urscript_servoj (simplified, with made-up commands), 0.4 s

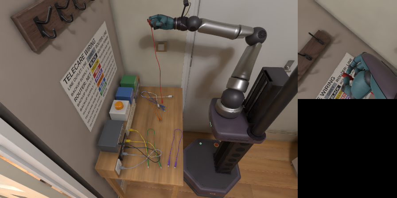R joints 112 47 117 98 -63 13 111, 540 -195 1479, 82 57 1, 57 -82 0, 1, tips 18 34 107, 19 56 108, 7 45 62, -10 43 55, -22 42 51. Torso joints 728. Base. Camera 394 685 1845, 14 -67 -73, -99 -13 -6
servoj([1.9538, 0.8177, 2.0373, 1.7151, -1.1027, 0.2342, 1.9416])
rq_move(252)
set_thumb([0.018, 0.034, 0.107])
set_index([0.019, 0.056, 0.108])
set_middle([0.007, 0.045, 0.062])
set_ring([-0.010, 0.043, 0.055])
set_little([-0.022, 0.042, 0.051])
set_torso([0.728])
set_base([0.000, 0.000, 0.0000])

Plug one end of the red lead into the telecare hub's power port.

servoj([1.9502, 0.8398, 2.0786, 1.7357, -1.2817, 0.2775, 2.1089])
rq_move(254)
set_thumb([0.018, 0.040, 0.105])
set_index([0.019, 0.049, 0.104])
set_middle([0.007, 0.045, 0.063])
set_ring([-0.010, 0.044, 0.055])
set_base([0.000, 0.000, -0.0002])
